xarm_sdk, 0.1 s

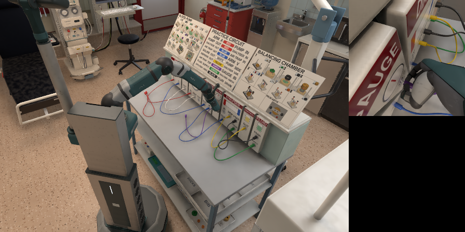R 506 -538 982, 72 4 -69, -55 -58 -60, 0, tips 16 37 105, 18 58 109, 6 45 63. Base. Camera -825 -527 1978, 75 16 -64, 21 -98 0
arm.set_servo_cartesian([506.5, -538.3, 982.0, -139.2, -23.4, -62.3])
arm.set_gripper_position(0)
arm.move_thumb(15.5, 36.7, 105.4)
arm.move_index(18.5, 58.0, 109.1)
arm.move_middle(6.4, 45.4, 62.6)
base.move(0.0, 0.0, 0.0)

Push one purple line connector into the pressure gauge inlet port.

arm.set_servo_cartesian([512.9, -544.2, 986.0, -139.1, -24.1, -62.1])
arm.set_gripper_position(3)
arm.move_thumb(19.6, 53.3, 95.0)
arm.move_index(22.2, 38.7, 95.1)
arm.move_middle(6.4, 45.4, 62.7)
